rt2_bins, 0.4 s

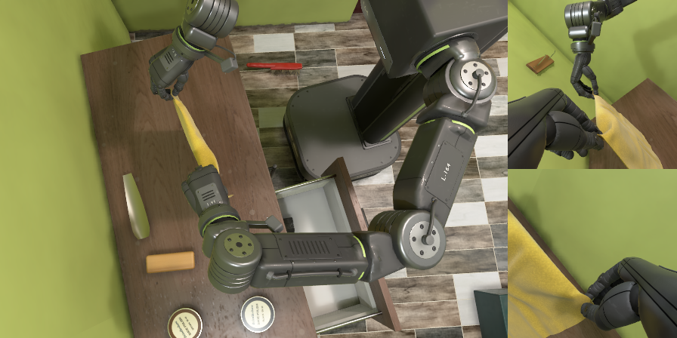R 595 49 1036, 9 2 -100, 96 25 10, 0, tips 14 38 102, 17 50 105, 4 48 105, -10 44 102, -23 45 91. L 565 250 1067, 6 -34 -94, -15 93 -34, 0, tips 11 -36 105, 15 -44 106, 3 -41 106, -11 -38 102, -23 -40 92. Camera 528 391 1719, -7 -21 -98, -96 27 1

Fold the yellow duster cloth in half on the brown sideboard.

0 128 128 128 128 128 128 255 128 128 128 128 128 128 128 128 128 128 128 128 128 128 128 128 128 128 128 128 128 255 128 128 128 128 128 128 128 128 128 128 128 128 128 128 128
